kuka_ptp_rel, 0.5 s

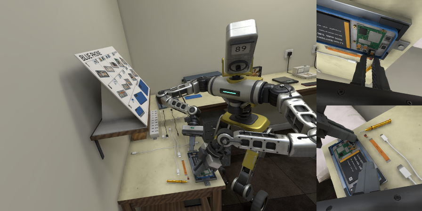R joints 81 38 -97 129 -153 64 75, 441 -18 56, 67 41 -62, 52 -85 0, 0. L joints 77 42 -83 105 66 -58 -149, 519 78 37, 43 -39 -82, 60 80 -7, 12. Torso joints 325. Base. Camera 899 425 612, -51 -75 -41, -77 62 -17

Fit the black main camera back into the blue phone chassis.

L: PTP_REL {A1 -0.44, A2 -0.21, A3 -0.24, A4 -0.26, A5 -0.53, A6 0.43, A7 0.10}
L: GRIP(9.7)
